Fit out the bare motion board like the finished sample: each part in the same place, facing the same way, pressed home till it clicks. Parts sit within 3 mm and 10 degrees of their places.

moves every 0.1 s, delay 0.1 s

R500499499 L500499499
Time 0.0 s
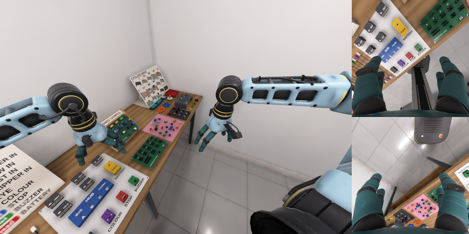C540 R537595324500600500406500466112t519434631i519566631m481566631r481434631e603529286 L433594311500600500594500534112t519566631i519434631m481434631r481566631e386550252

L491497489
L477492473
L465488459
L458486451
L455485448
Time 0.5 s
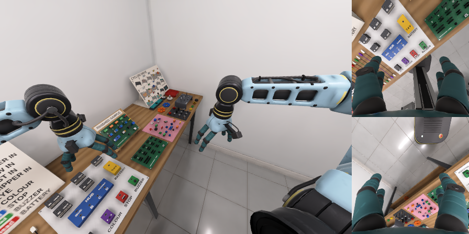C540 R537595324500600500406500466112t519434631i519566631m481566631r481434631e603529286 L423591299500600500594500534112t519566631i519434631m481434631r481566631e379550241

L455485447
R500500499 L455485447
L455485447
L455485447
L455485447
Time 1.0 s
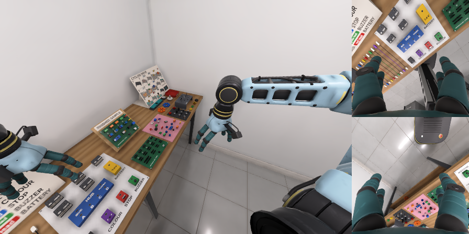C540 R537595324500600500406500466112t519434631i519566631m481566631r481434631e603529287 L406586281500600501594499534112t519566631i519434631m481434631r481566631e372552216

L455485447
L455485447
L464487457
L477492472
hold
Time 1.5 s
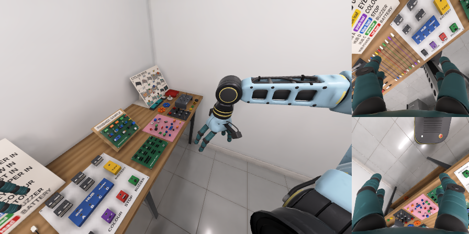C540 R537595324500600500406500466112t519434631i519566631m481566631r481434631e603529287 L390580264501600500594499534112t519566631i519434631m481434631r481566631e374554195

hold
hold
hold
hold
hold
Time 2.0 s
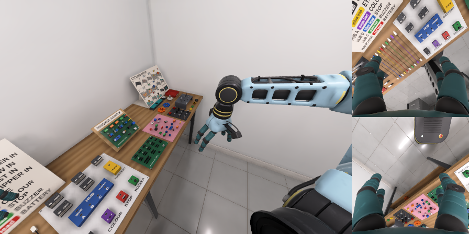C540 R537595324500600500406500466112t519434631i519566631m481566631r481434631e603529287 L389580263500600500594500534112t519566631i519434631m481434631r481566631e374555194

hold
L501499498
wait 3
B500499501
B500496506
B501489516
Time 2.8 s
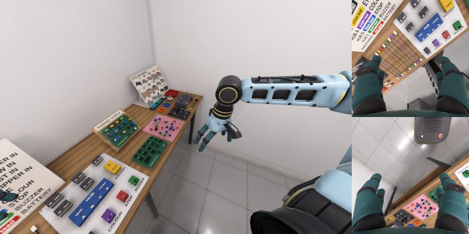C540 R537595324500600500406500466112t519434631i519566631m481566631r481434631e603529287 L389580263500600499594500534112t519566631i519434631m481434631r481566631e375555194

B502482527
B503475538
B503468547
B504462556
B505458564
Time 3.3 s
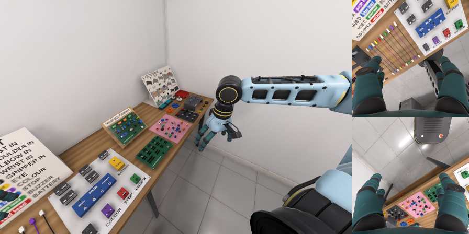C540 R537595324500600500406500466112t519434631i519566631m481566631r481434631e603529287 L390580263500600499594500534112t519566631i519434631m481434631r481566631e374555194

B506454570
B507451574
B508449577
B508448579
B507447579
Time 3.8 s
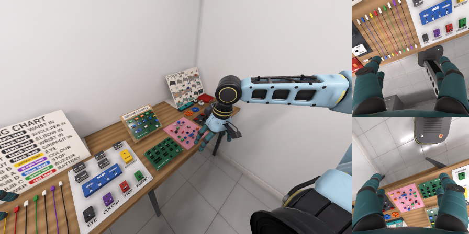C540 R537595324500600500406500466112t519434631i519566631m481566631r481434631e602529287 L389580263500600500594500534112t519566631i519434631m481434631r481566631e374555194

B507448577
B507451574
B506454569
B505458563
B505463556
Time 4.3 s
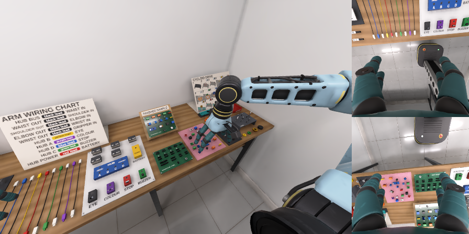C540 R537595324500600500406500466112t519434631i519566631m481566631r481434631e602529287 L389580263500600499594500534112t519566631i519434631m481434631r481566631e374555194

B504469548
B503475538
B502482528
B501489517
hold
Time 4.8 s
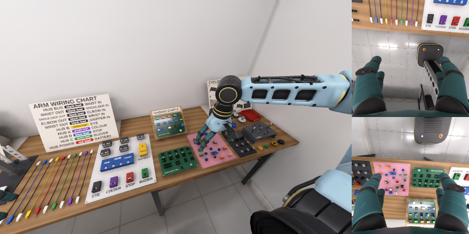C540 R537595324500600500406500466112t519434631i519566631m481566631r481434631e602529287 L389580262500600499594500534112t519566631i519434631m481434631r481566631e373555194

hold
hold
hold
hold
hold
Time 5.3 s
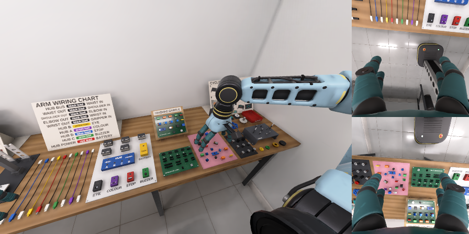C540 R537595324500600500406500466112t519434631i519566631m481566631r481434631e603529287 L389580263500600499594500534112t519566631i519434631m481434631r481566631e374555194

R501500501
R501499506503500501500
R501499516508499503500
R502498530514499505500e506504495
R504495545521498507500e509505492
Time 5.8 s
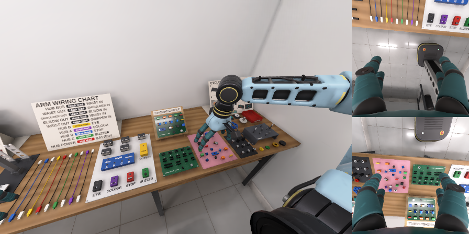C540 R537595331497600509406500465112t519434631i519566631m481566631r481434631e604530286 L389580263500600499594500534112t519566631i519434631m481434631r481566631e374555194

R507490559528496509500e510507490
R510483570535493509500e513511488
R513475579541490508500e515514487
R515466583547487506500e515518487
R516456583551484503500e516521487
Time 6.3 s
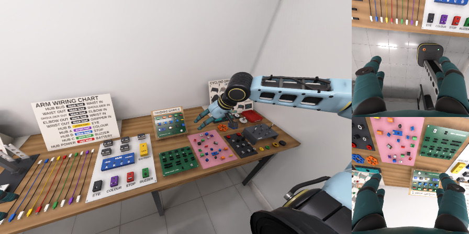C540 R541588358484586549410508458112t519434631i519566631m481566631r481434631e608534282 L389580263500600499594500534112t519566631i519434631m481434631r481566631e374555194

R516448577555480499500e515527489
R512443566558475494500e514529490
R504442552560470488500
R493445534561466482500
R479452514560463476500
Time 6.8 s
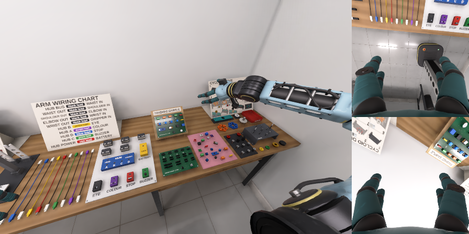C540 R543563386460527588434558452112t519434631i519566631m481566631r481434631e613544278 L389580263500600499594500534112t519566631i519434631m481434631r481566631e374555194

R465463495559459472500
R453476478556456469500
R446491464552452465500
R445507454547451462500e493534518
R451526450540451457500e489524521 Le500499500
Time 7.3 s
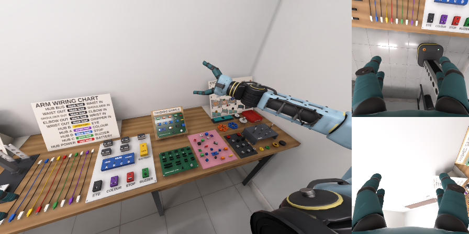C540 R526555377421499561487598485112t519434631i519566631m481566631r481434631e614557281 L389580263500600499594500534112t519566631i519434631m481434631r481566631e374555194

R464544453533454452500e488517523
R479558461528457446500e485510526
R498566472522463441500e484504526
R518566487517471439500e483497526
R536558499514479439500e483492524 Le500499500
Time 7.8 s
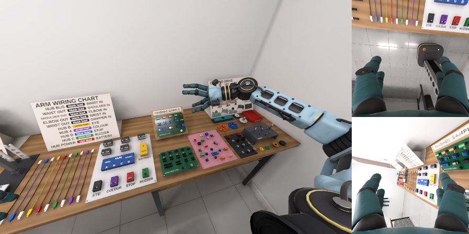C540 R518577362414547519551580531112t519434631i519566631m481566631r481434631e609561289 L389580263500600499594500534112t519566631i519434631m481434631r481566631e374555194

R548545509511486441500e484489522
R556531515509493445500e485487519 Le500500500
R558517518508498451500e486486516
R555506518507501457500e487487513
R548498515505503465500e490489510
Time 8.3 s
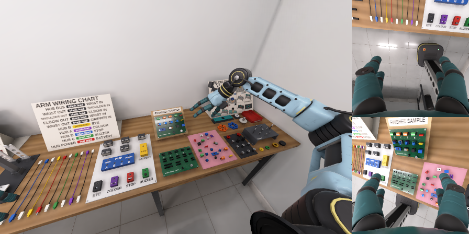C540 R541591368467592520586521546112t519434631i519566631m481566631r481434631e604557296 L389581262500600499594500534112t519566631i519434631m481434631r481566631e374555193

R539494511504504472500e491490509
R528493507503504481500e493492507
R517495504
R508497502501501494500
R503499500
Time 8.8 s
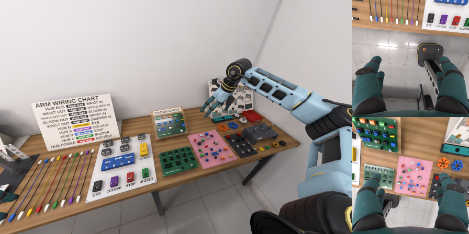C540 R550589370488597523590501543112t519434631i519566631m481566631r481434631e602554298 L389580262500600499594500534112t519566631i519434631m481434631r481566631e374555194

hold
hold
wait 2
R501499498
hold
R501499498
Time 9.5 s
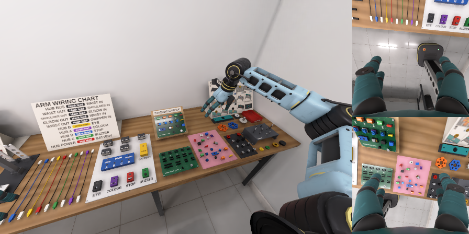C540 R550589370489597523590500543112t519434631i519566631m481566631r481434631e601554298 L389580262500600499594500534112t519566631i519434631m481434631r481566631e374555194

R500499498
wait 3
R501502499e500502500 L500502499e500503501
R501507499e500507500 L500508499e500508501
R501515499e500516500 L500516499e500516501
R500523499e500523500 L501524499e500523500
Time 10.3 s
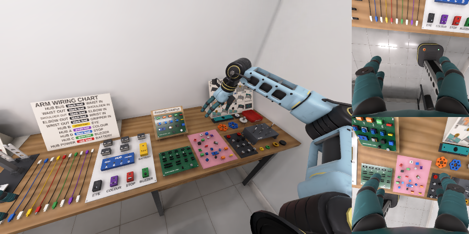C540 R550589370489597523590500543112t519434631i519566631m481566631r481434631e602553298 L389580263500600499594500534112t519566631i519434631m481434631r481566631e374554194

R500531499e500528500 L501531499e500527499
R500532499e500529500 L500531499e500528499
R500530499e500528500 L500529499e500528500
R500529499e500528500 L500529499e500528500
R501528499e500528500 L500529499e500528500
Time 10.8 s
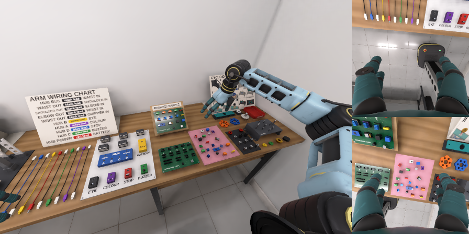C540 R550591370489597523590500543112t519434631i519566631m481566631r481434631e602554298 L389582262500600499594500534112t519566631i519434631m481434631r481566631e374555193

R501527499e500528500 L500528499e500528500
R501526499e500528500 L501526499e500528501
R500527499e500528500 L501527499e500528501
R500527499e500528500 L501527499e500528501
R500527499e499528501 L500527499e500528501
